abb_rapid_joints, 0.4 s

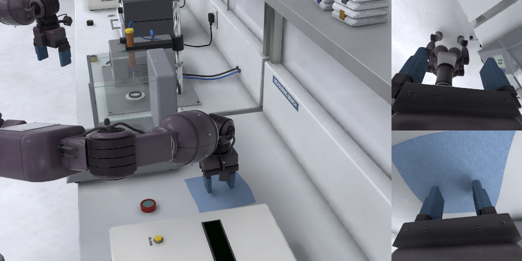R joints -46 98 63 89 103 -73 -53, 556 -665 26, 1 -1 -100, -76 65 -1, 52. L joints 142 50 -72 103 -67 98 -92, 609 -18 248, 0 0 -100, 0 -100 0, 94. Torso joints 87. Camera -425 -1256 847, 72 49 -49, 55 -84 -3
T_ROB_R: MoveAbsJ [-45.5,98.0,63.2,88.9,102.9,-73.3,-53.0], vmax, fine, tool0;
T_ROB_R: g_MoveTo 52.2;
T_ROB_L: MoveAbsJ [142.2,49.7,-72.5,103.5,-66.6,97.7,-92.2], vmax, fine, tool0;
T_ROB_L: g_MoveTo 94.0;
Set_torso [86.8];

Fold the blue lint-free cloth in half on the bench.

T_ROB_R: MoveAbsJ [-45.6,98.1,62.7,88.9,103.0,-72.8,-53.1], vmax, fine, tool0;
